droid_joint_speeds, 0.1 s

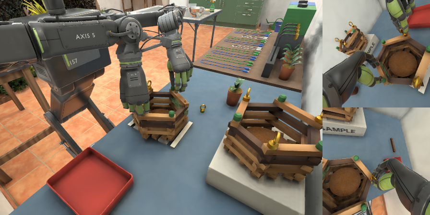R joints 109 24 -100 99 91 -93 116, 463 -69 152, -25 22 -94, 68 -65 -34, 4, tips 16 37 124, 24 60 125, 6 53 124, -10 40 65, -22 39 59. L joints 94 47 -86 113 75 -64 36, 485 105 147, -1 -1 -100, -83 56 0, 34, tips 15 -22 125, 24 -71 125, 6 -71 125, -10 -40 66, -21 -39 59. Torso joints 389. Base. Camera 758 -377 482, -46 64 -62, 83 56 -3

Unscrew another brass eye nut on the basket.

[-0.01, 0.02, 0.02, 0.03, -0.05, 0.04, -0.24, 1.00, 0.000, 0.000, 0.000, 0.000, 0.000, 0.000, 0.000, 0.000, 0.000, 0.000, 0.000, 0.000, 0.000, 0.000, 0.000, 0.00, 0.00, 0.00, 0.00, 0.00, 0.00, 0.00, 0.65, 0.000, 0.000, 0.000, 0.000, 0.000, 0.000, 0.000, 0.000, 0.000, 0.000, 0.000, 0.000, 0.000, 0.000, 0.000, 0.000, 0.000, 0.000, 0.00]
